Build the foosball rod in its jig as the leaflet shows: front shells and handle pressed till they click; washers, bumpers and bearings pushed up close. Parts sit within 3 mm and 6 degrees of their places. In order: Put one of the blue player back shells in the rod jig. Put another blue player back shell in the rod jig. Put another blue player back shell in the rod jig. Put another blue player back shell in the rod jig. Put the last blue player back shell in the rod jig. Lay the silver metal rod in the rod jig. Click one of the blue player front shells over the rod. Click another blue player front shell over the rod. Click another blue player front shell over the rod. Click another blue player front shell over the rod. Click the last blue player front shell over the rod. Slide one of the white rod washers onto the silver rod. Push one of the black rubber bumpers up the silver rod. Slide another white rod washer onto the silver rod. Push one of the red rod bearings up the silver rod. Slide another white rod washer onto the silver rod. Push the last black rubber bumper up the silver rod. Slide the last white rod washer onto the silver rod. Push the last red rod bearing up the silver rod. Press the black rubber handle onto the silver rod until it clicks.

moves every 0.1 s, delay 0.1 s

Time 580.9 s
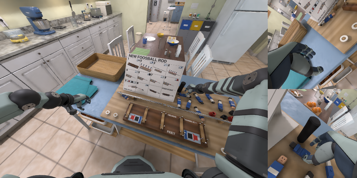C548 R605637361476597509534500594021t513516605i512562605m505537562r492534555e589544285 L427622321500600500468500405038t512486604i518435605m503435605r490435602e379555244

hold
hold
hold
R500502499
R500506499
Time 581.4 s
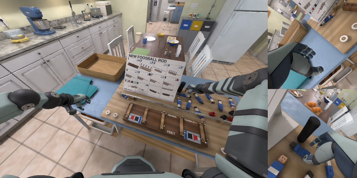C548 R605637360476597509534500594021t513516605i512562605m505537562r492534555e589544286 L427622321500600500468500405038t512486604i518435605m503435605r490435602e379555244

R500511499
R501514499t500503500i500499500
R501511499t500506500i500495500
R500507499500500501500i500492500
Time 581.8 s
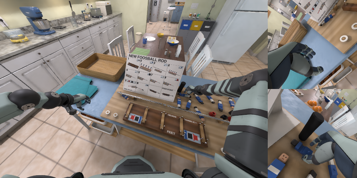C548 R605642360476597509534500594020t513516605i512562605m505537562r492534555e590546287 L427622321500600500468500405038t512486604i518435605m503435605r490435602e379555244

R499504499t500505500
Rt500505500i500495500
R500500499t500500499i500499500
Rt500506498i501494498m500500499
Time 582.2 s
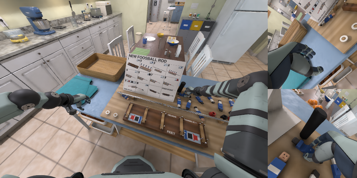C548 R605644361475596509534500594011t513522605i512556606m505537562r492534555e591548288 L427622321500600500468500405038t512486604i518435605m503435605r490435602e379555244

Rt501512496i502488496m500500497r500500498
Rt501516496i502485495
Rm500500497r500500497
R500495499t501515496m500500497
R500490497500501500500r500500498
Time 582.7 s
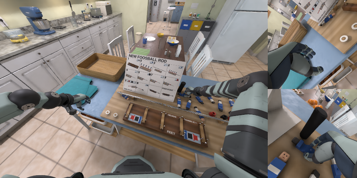C548 R605644360475596509534500594010t513523604i513554605m505537559r492534553e591548288 L427622321500600500468500405038t512486604i518435605m503435605r490435602e379555244

R501483491500506500500m500500497r500500498
R501477482500512500500
R497472469501523500500m500500497r500500498
R490473456501532501500
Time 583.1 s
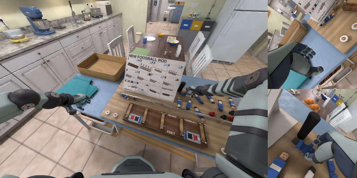C548 R605638357476596511542500591010t513523604i513555605m505537556r492534551e589541284 L427622321500600500468500405038t512486604i518435605m503435605r490435602e379555244

R478476448500538501500m500500498r500501498
R467480445500541501500
R458485448501540500500
R452489452501538500500m500501499r500501498
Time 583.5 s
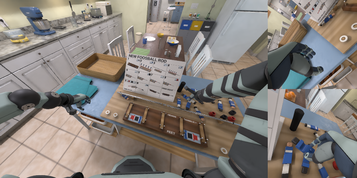C548 R595627335484596525586501551010t513523604i513555605m505537554r492535549e566521276 L427622321500600500468500405038t512486604i518435605m503435605r490435602e379555245

R445492455500536500500
R440495457500534499500
R437498460501532499500e452502491
R436500464501529499500e480505500
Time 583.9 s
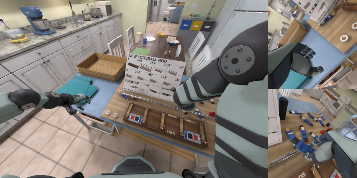C548 R572624317499595531600500502010t513523604i513554605m505538553r492535547e539519271 L427622321500600500468500405038t512486604i518435605m503435605r490435602e380555244

R443504471501524500500e494510512
R452508478500518501500e490513514 Le499504501
R467509486500512501500e489512512
R482508492500506501500e494510510
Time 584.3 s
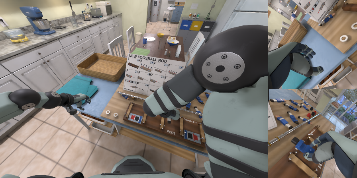C548 R550626306509595531596500471010t513523604i513554605m505538553r492535547e534523275 L427622321500600500468500405038t512486604i518435605m503435605r490435602e379556245

R492505496e499506507
R499502498499501501500
hold
hold
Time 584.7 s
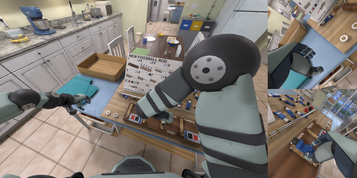C548 R547628305510595530595500468010t513523604i513554605m505538553r492535547e535524277 L427622321500600500468500405038t512486604i518435605m503435605r490435602e379556245

hold
hold
hold
hold
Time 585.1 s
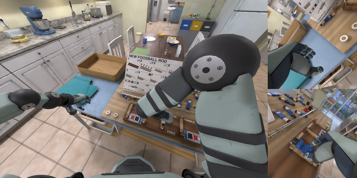C548 R547628305510595530595500468010t513523604i513554605m505538553r492535547e535524277 L427622321500600500468500405038t512486604i518435605m503435605r490435602e379556245

hold
R502505498502501499500
R502509497503501499500
R502510497
R501509498e501510510
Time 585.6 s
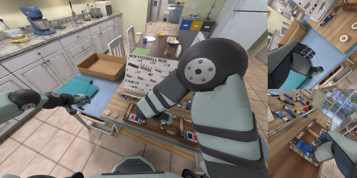C548 R547631305511594532594500467010t513523604i513554605m505538553r492535547e533526278 L427622321500600500468500405038t512486604i518435605m503435605r490435602e379556245

R501508498e505510512
R501507498498501501500e506509511
R501508499496501501500e505508510
R501509500496500501500
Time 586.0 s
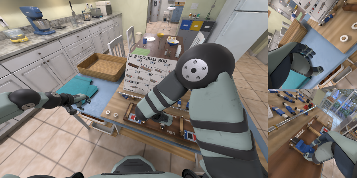C548 R547634304511595530594500466010t513523604i513554605m505538553r492535547e535529282 L427622321500600500468500405038t512486604i518435605m503435605r490435602e379556245

R501506499497500501500
R501502499
hold
hold
Rt501507498i501493498
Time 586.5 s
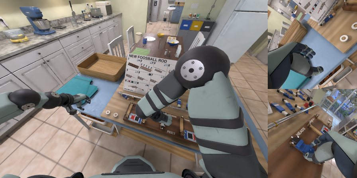C548 R547636304510596527594500466011t513522604i513555605m505538553r492535547e536531285 L427622321500600500468500405038t512486604i518435605m503435605r490435602e380556245

Rt500501500i500499500
Rt500499500i500501500
hold
Rt500499500i500501500
R501499499t500499500i500501500
R501495499t500495500i500505500
R503491499t500494500i500506500m500499504r500499504
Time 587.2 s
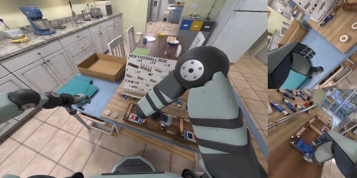C548 R547636304510596527594500466014t513521604i512557605m505538553r492535547e536531284 L427622321500600500468500405038t512486604i518435605m503435605r490435602e379556245

R512486501t500496500m500498506r500498505
R524483504500501500500m500499507r500499507
R541483508500503500500m500500505
R556487512500504500500m500501504r500500503
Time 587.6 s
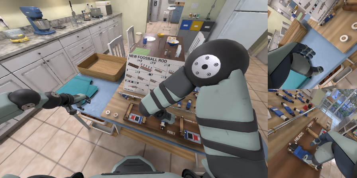C548 R552631305510596526594500466020t513516604i512562605m505536558r492534552e541527282 L427622321500600500468500405038t512486604i518435605m503435605r490435602e380556245

R566492515499503500500r500500502
R569496517499503500500
R570499518500503500500
R570500518500503500500
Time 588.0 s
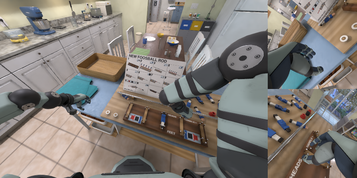C548 R581627312511596525592500460021t513516604i512563605m505537562r492534555e561525281 L427622321500600500468500405038t512486604i518435605m503435605r490435602e379556245

R571502518500503500500
R571504519500503500500
R571505519
R570505520501502499500 L501499499
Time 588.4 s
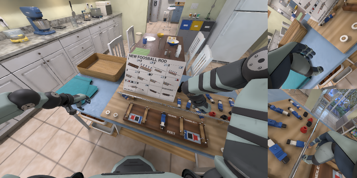C548 R607628319511597524590500457021t513516604i512563605m505537562r492534555e573528282 L427622321500600500468500405038t512486604i518435605m503435605r490435602e379556245

R570505520501503499500
R570506520500503500500
R568508520500502500500
R565509519
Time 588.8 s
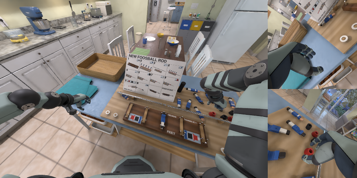C548 R637630327512597523588500453021t513516604i512563605m505537562r492534555e584538285 L427622321500600500468500405038t512486604i518435605m503435605r490435602e379556244

R555511517501501499500
R541512513
R524511508501501500500
R511508503
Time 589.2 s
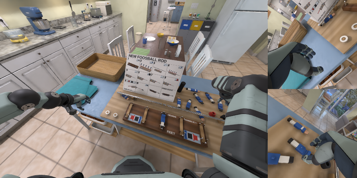C548 R661636335512597522588500452021t513516604i512563605m505537562r492534555e592558290 L427622321500600500468500405038t512486604i518435605m503435605r490435602e378556244

R503504501
hold
hold
hold
